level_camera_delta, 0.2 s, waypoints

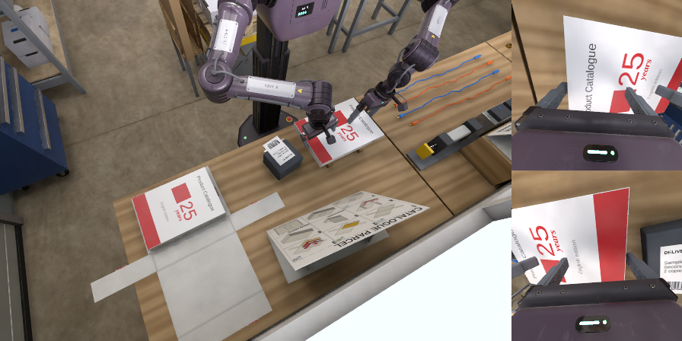R 252 787 497, 26 96 13, -86 29 -42, 110. L 428 786 586, -25 96 -11, -86 -28 -44, 110. Base. Camera 908, 0 91 41, 100 -1 0

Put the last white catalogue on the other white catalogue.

R514478506502500494500 L486478492496501506500 B500500500
